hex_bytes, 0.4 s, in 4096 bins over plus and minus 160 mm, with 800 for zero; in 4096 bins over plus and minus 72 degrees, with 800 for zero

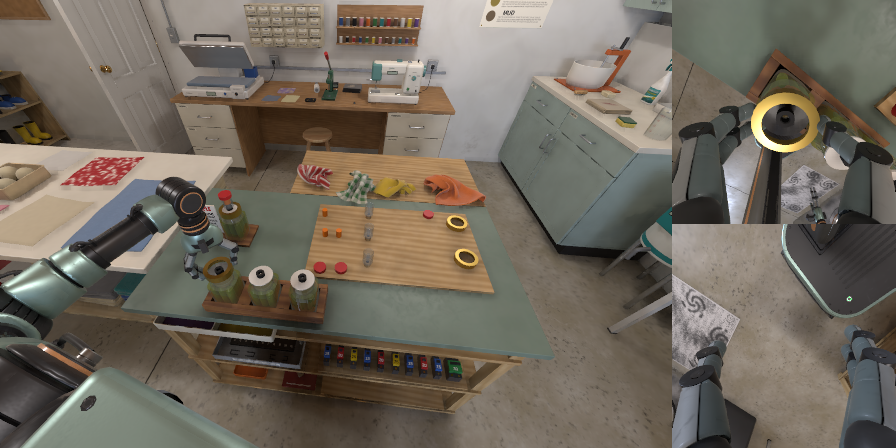R 280 949 -192, -2 98 -18, -50 15 85, 126, tips 0 -75 146, 12 74 147, -12 74 147. L -318 570 432, 0 100 0, 89 0 46, 64, tips 0 43 145, 12 -37 146, -12 -39 147. Base. Camera 1588, 0 69 72, 100 0 0

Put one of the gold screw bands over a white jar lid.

8008008008008008000008008008008008008008008008008167F88338008008009AC800800800800800800800800800800800800
